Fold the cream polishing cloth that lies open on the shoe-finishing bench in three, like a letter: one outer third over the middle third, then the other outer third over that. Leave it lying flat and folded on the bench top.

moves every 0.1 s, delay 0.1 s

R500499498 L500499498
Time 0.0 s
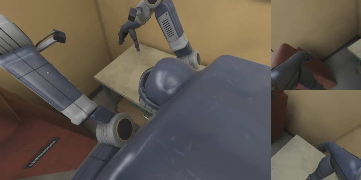C555 R494564371500600500416500555096t515488623i521606624m504606625r487607622l472604602e567568342 L420569312500600500584500445096t515512623i521394624m504394625r487393622l472396602e488571265

Lm500502500
Li498500500m500519499r500511501l500502501
Li496500500m500544485r500542494l502524507
L501500499i495500500m501555462r502563467l506554496
Lm502541456r503551448l507561468
Li498500500l504537454
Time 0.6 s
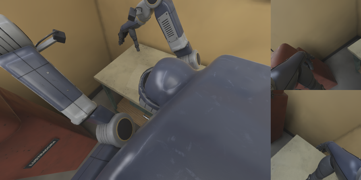C555 R493564371500600500416500555096t515488623i521606624m504606625r487607622l472604602e567568342 L420569312500600500584500445076t515512623i517395624m505447599r488449603l476437606e488571266

Lm501504487l502511463
Lm501501494l500500484
Lm500500495r500499495l501500495
Rm500498500 Ll500500498
Ri498500500m500481499r500489501l500498501
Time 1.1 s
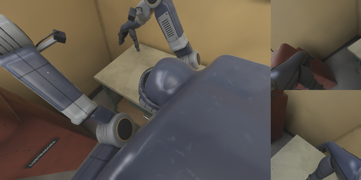C555 R493564371500600500416500555096t515488623i521606624m504606625r487607622l472604602e567568342 L421569312500600500584500445072t515512623i515394624m506456575r490460567l479461560e488571265

Ri496500500m500456485r500458494l502476507 Lr500500499
Ri495500500m502445462r502437467l506446496
Rm502459456r503449447l507439468
Ri498500500m502482469r502476457l505461455
Rl501489465
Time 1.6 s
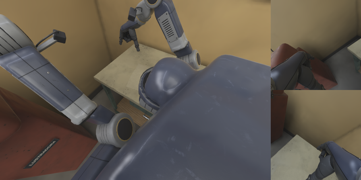C555 R493564371500600500416500555071t515488623i516604624m506544582r490539574l479538577e567568342 L421569312500600500584500445072t515512623i515394624m506456574r490460566l479461560e488571265

Rm500499494r500500496l500501484
Rt500501500i500499500m500500495r500501495 Lt500499500i500501500
R501501500500502500500t500509501i500491501l501500497 Lt500491502i500509502
R503503501500506500500t500513501i500489501 Lt500488501i500512501
R504506502501511500500t500515501i500485501 Lt500485501i500515501
